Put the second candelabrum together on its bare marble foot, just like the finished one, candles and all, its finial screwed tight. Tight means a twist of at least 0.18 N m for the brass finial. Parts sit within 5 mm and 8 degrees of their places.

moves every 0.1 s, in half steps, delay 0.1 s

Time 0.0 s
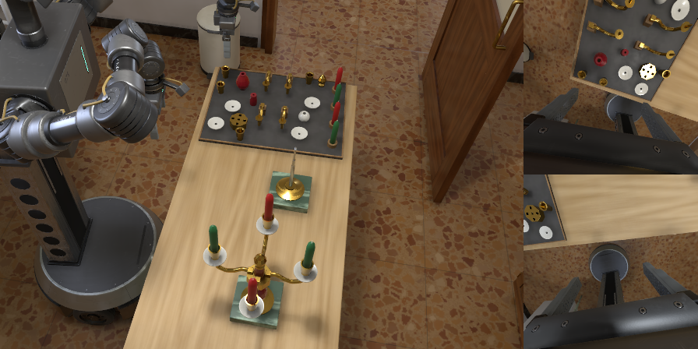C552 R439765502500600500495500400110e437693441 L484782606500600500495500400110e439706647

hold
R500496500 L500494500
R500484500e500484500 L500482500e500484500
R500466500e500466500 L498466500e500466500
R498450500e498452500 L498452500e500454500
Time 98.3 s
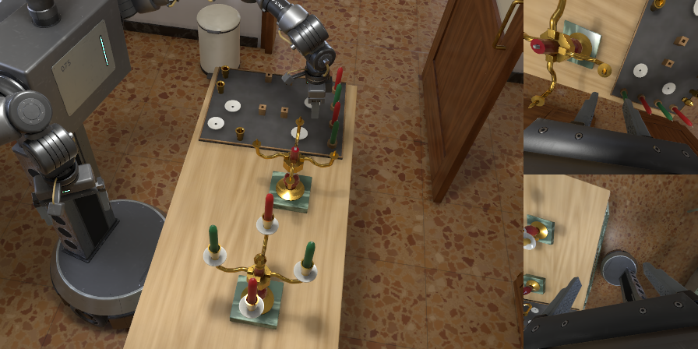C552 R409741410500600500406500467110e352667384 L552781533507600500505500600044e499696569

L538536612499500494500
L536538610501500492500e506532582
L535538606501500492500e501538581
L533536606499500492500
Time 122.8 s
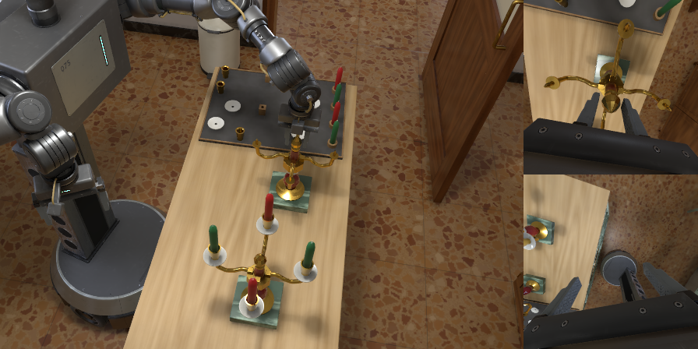C552 R409741410500600500406500467110e352667384 L535781498500600500600500491039e492698541

L500500500500386500500e502508502
L500502500500384500500e500498498
L500498500500384500500e497492496
L498498498500384500500
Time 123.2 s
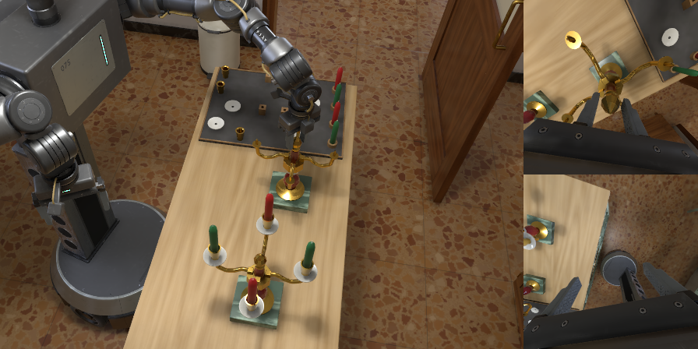C552 R409741410500600500406500467110e352667384 L535781498499600500568500573039e492700542

L500500500500384500500e500500498
L500502500500386500500
L500500500500384500500e500498500
L498500500500384500500e500500500
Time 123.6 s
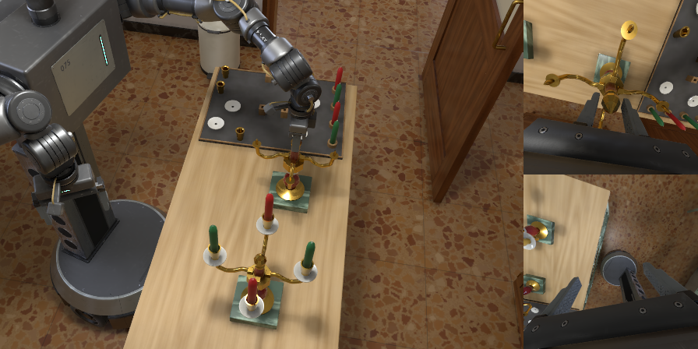C552 R409741410500600500406500467110e352667384 L535781498500600500504500600039e492701541

L500498500500384500500e498492498
L500500500500384500500e497494496
L500500500500384500500
L500500500500384500500e500502498
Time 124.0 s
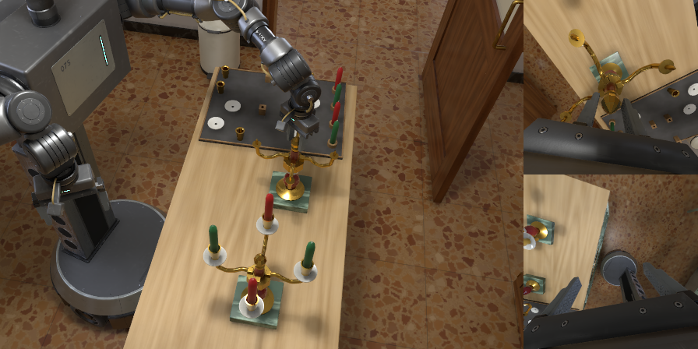C552 R409741410500600500406500467110e352667384 L535781497500600500423500564039e492700541

L500502502500384500500e500500500
L500500502500384500500e500496500
L498500500500386500500e500500500
L498498500500384500500e500500498
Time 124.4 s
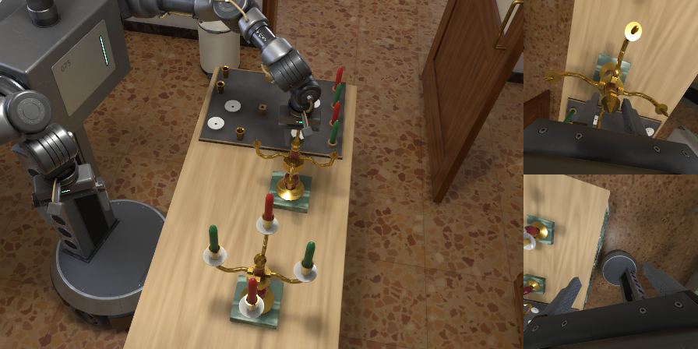C552 R409741410500600500406500467110e352667384 L535781497500600500400500499039e492700541

L498500500500384500500e500500498
L500500500500384500500e500502500
L500500500500410500500e500502500
L500500500500452500500
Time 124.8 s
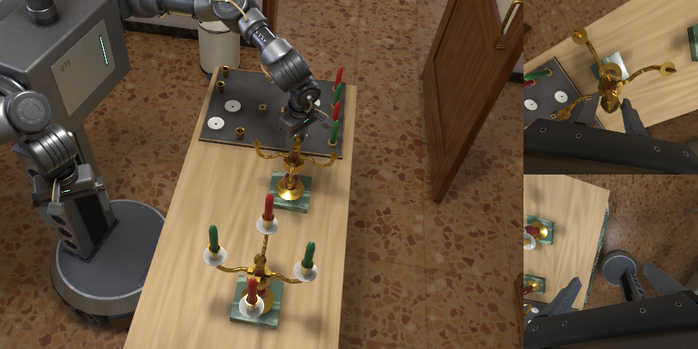C552 R409741410500600500406500467110e352667384 L535781497501600500436501423039e492701541

L500498500498486500500
hold
L500498500500500500500
L500500500
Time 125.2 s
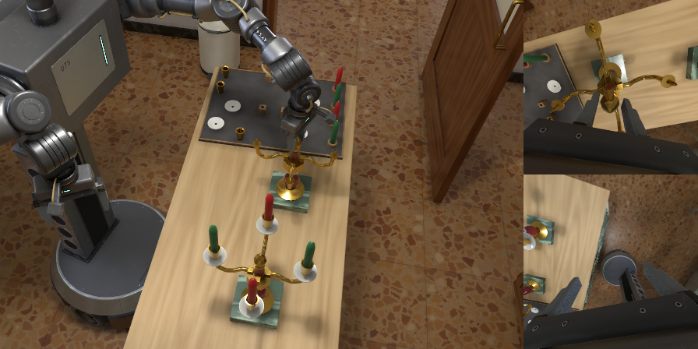C552 R409741410500600500406500467110e352667384 L535781497500600500441500419039e492701541

L500500500500500500478
hold
hold
hold
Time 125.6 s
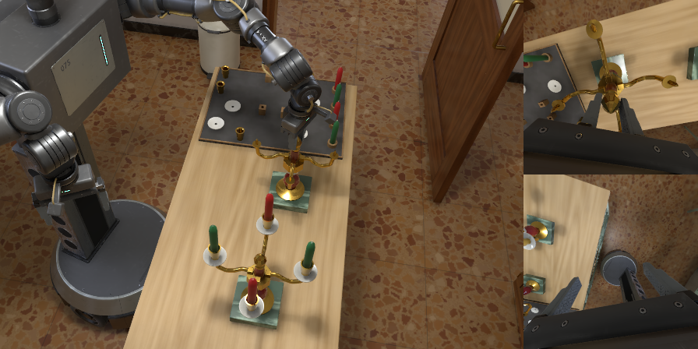C552 R409741410500600500406500467110e352667384 L535781497500600500441500419031e492701541

L498500498500526500500
L498500498500568500500e496482501
L498500498500602500500
L498500498500616500500
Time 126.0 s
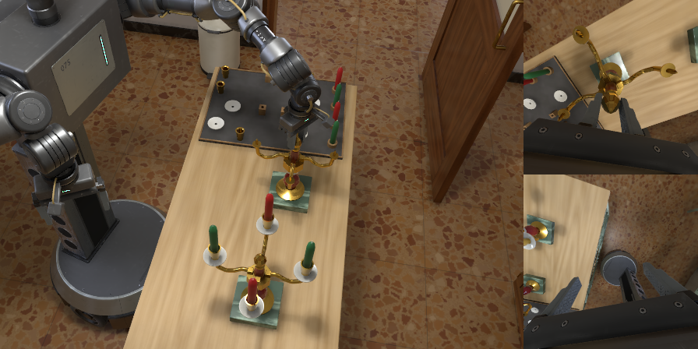C552 R409741410500600500406500467110e352667384 L535781497500600500420500440031e492699541

L498500498500618500500e498492498
L498500498500616500500e500502498
L498500498500616500500
L498500498500618500500e500500498
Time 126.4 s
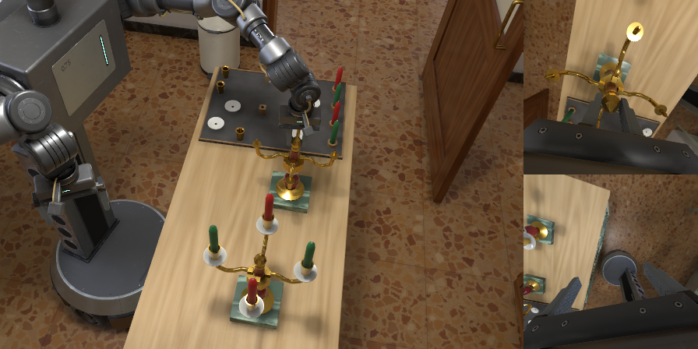C552 R409741410500600500406500467110e352667384 L535781498500600500403500526031e491696542

L498500498500620500500e502506498
L498500498500618500500
L498500498500618500500e500500500
L498500498500616500500
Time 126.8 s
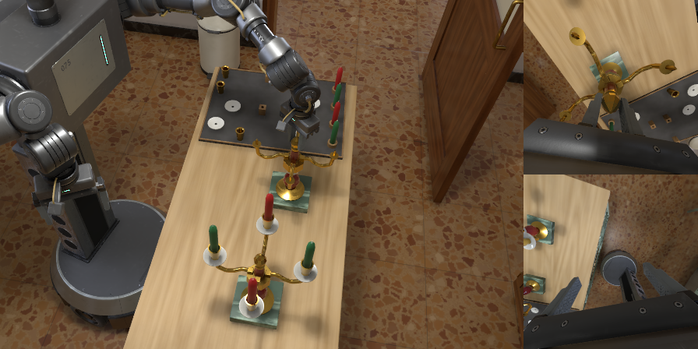C552 R409741410500600500406500467110e352667384 L535781498500600500454500589031e491696541

L498500498500618502500e500504500
L498500498500616502500e500504500
L496500499500616500500e502504500
L496500499500616500500e500500500
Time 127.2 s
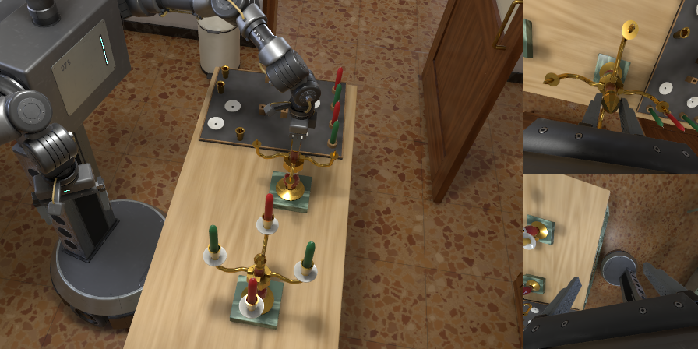C552 R409741410500600500406500467110e352667384 L535781498500600500533500594031e491697542

L496500499500616500500e500500500
L498500498500618500500e500500498
L498500500500618500500e502504498
L498500500500618500500e500500498
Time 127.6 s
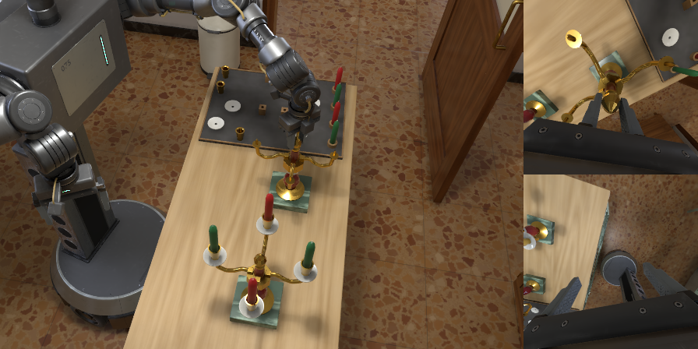C552 R409741410500600500406500467110e352667384 L535781498500600500587500550030e491696542

L498500500500616500500e500500498
L498500498500616500500e500500498
L498500498500616500500e500500498
L498500498500616500500
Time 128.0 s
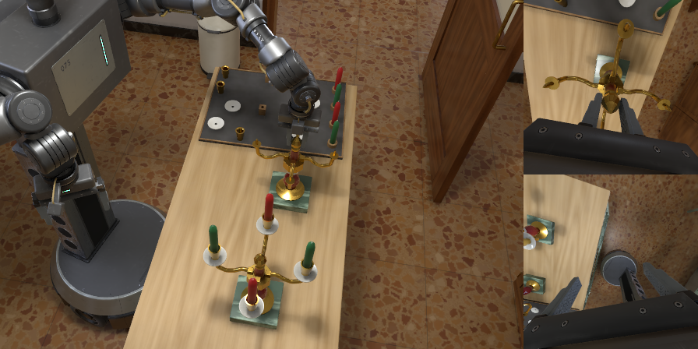C552 R409741410500600500406500467110e352667384 L535781497500600500592500461030e491696542

L498500498500616500500
L498500498500616500500
L498500498500594500500
L498500498500550500500
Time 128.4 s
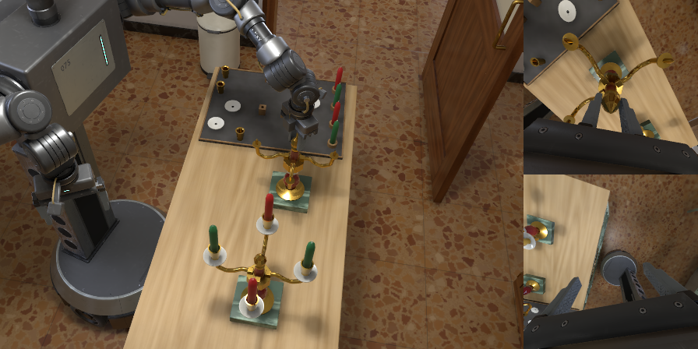C552 R409741410500600500406500467110e352667384 L535781497500600500540500408030e490692541

hold
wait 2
L498500498500498500514
L498500498500498500509
hold
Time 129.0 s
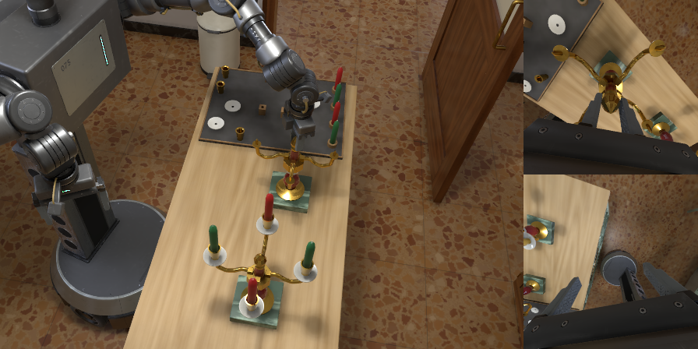C552 R409741410500600500406500467110e352667384 L535781497500600500533500406030e489692541

hold
hold
hold
L500498502500476500500
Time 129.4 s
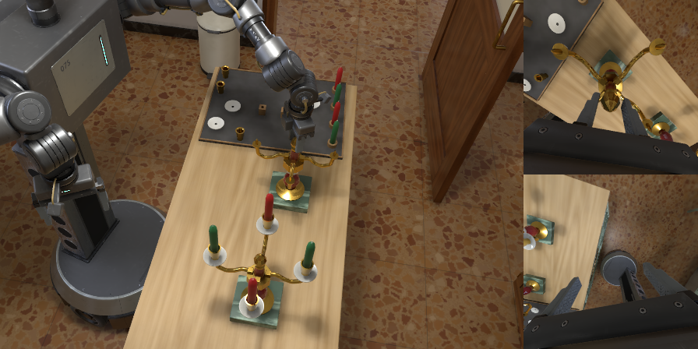C552 R409741409500600500406500467110e352667384 L535781497500600500534500406039e489692541

L500498502500432500500
L502498502500398500500
L500502502500386500500
L500502500500384500500
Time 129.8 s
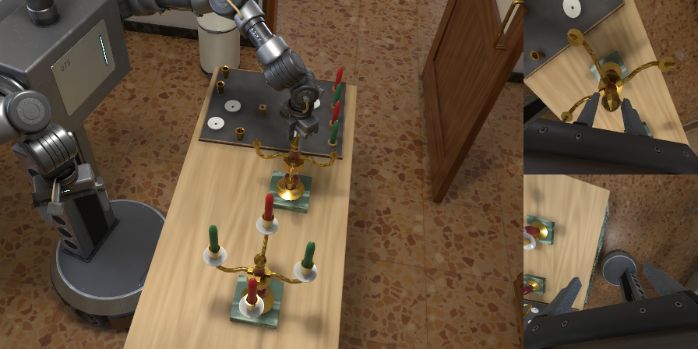C552 R409741410500600500406500467110e352667384 L535781497500600500568500426039e490694541

L500500500500384500500
L500500500500384500500
L498500502500386500500
L498500502500384500500e502508500
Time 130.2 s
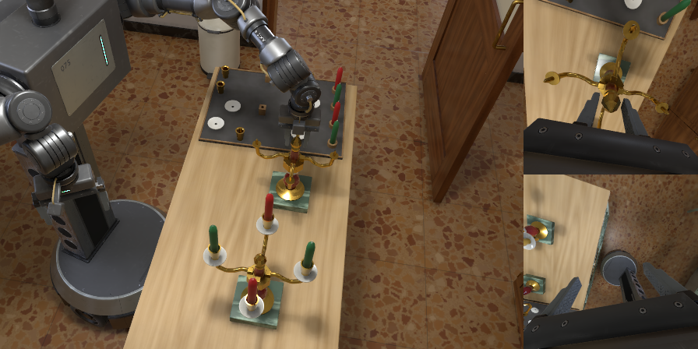C552 R409741410500600500406500467110e352667384 L535781497500600500600500498039e492699541

L498500500500384500500e500500500
L498498500500384500500e500498500
L500498500500384500500e500500500
L500500500500384500500e500498500
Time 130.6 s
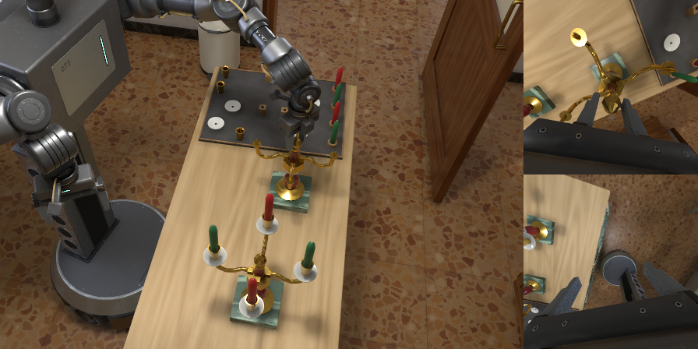C552 R409741410500600500406500467110e352667384 L535781498500600500570500571039e492700542

L500500500500384500500e500500498
L500500500500384500500e500500500
L500500500500384500500e500502500
L500500500500384500500e500500502
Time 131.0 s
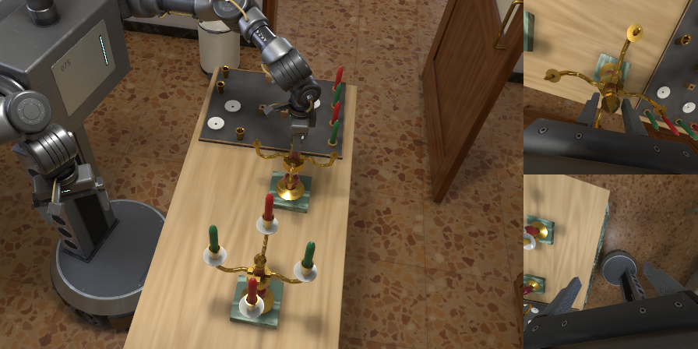C552 R409741410500600500406500467110e352667384 L535781498500600500485500599039e492700542

L500500500500386500500e500500500
L500500502500384500500e500500498
L500500502500384500500e500502498
L498500500500384500500e500500498
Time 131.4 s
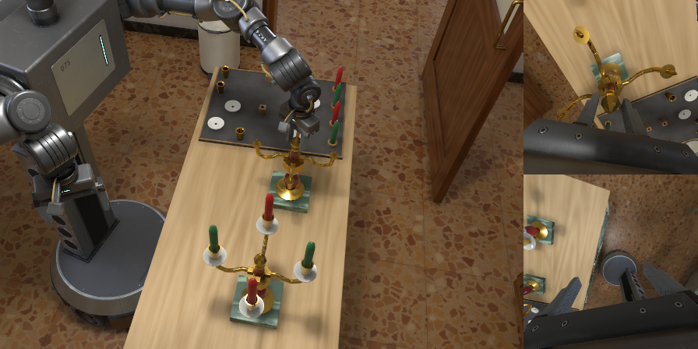C552 R409741410500600500406500467110e352667384 L535781498500600500418500557039e492700542

L498498500500384500500e500498498
L500498500500384500500e500500500
L500500502500384500500e500500500
L500500502500384500500e500500500
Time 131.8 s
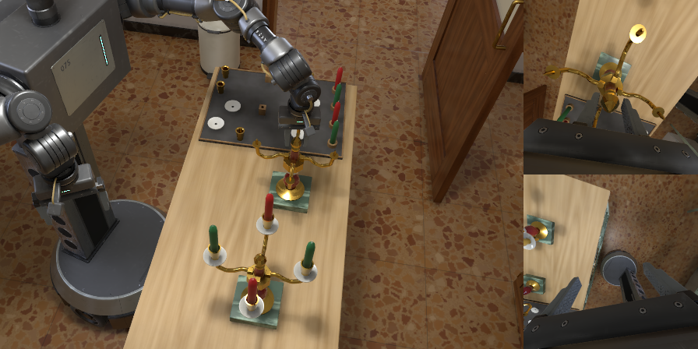C552 R409741410500600500406500467110e352667384 L535781497500600500400500490039e492700541

L500500500500384500500e500500502
L500500500500408500500e498494500
L500500500500452500500
hold
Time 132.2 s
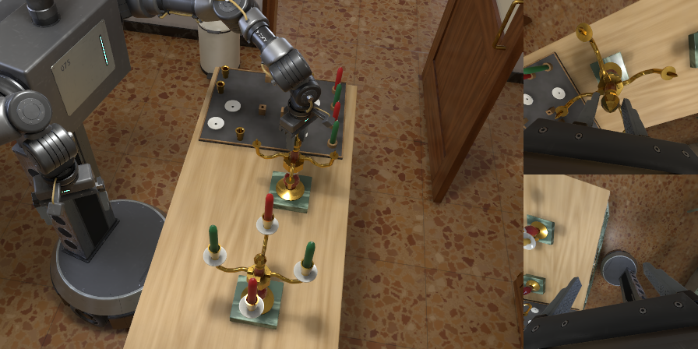C552 R409741410500600500406500467110e352667384 L535781497500600500438501422039e492700541

hold
hold
L500500502500500500478
hold
hold
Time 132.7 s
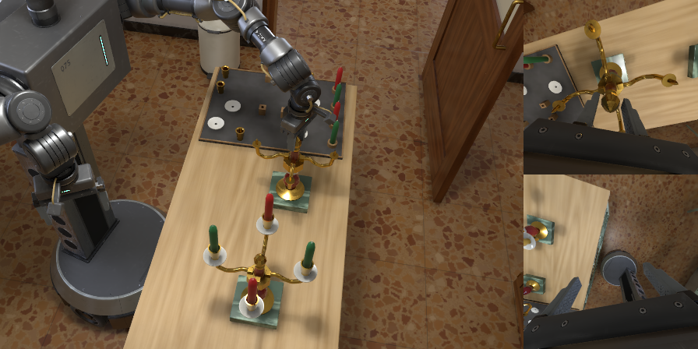C552 R409741410500600500406500467110e352667384 L535781497500600500439500420039e492700541

hold
hold
hold
L500500500500524500500
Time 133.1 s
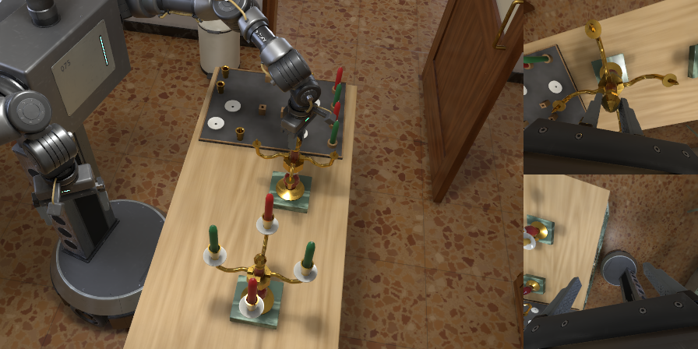C552 R409741410500600500406500467110e352667384 L535781498500600500439500420030e492700542

L500500500500568500500
L500500498500602500500
L498500498500614500500
L498500498500616500500e498492500
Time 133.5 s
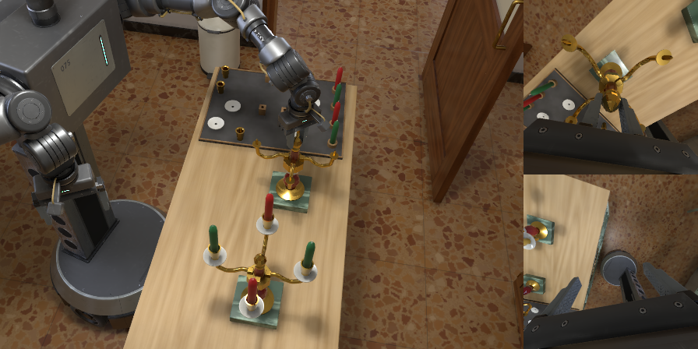C552 R409741410500600500406500467110e352667384 L535781498501600500405500468030e491697542

L498500498500616500500e502504500
L498500498500616500500
L498500498500616502500e498498498
L498500498500616502500e498500498
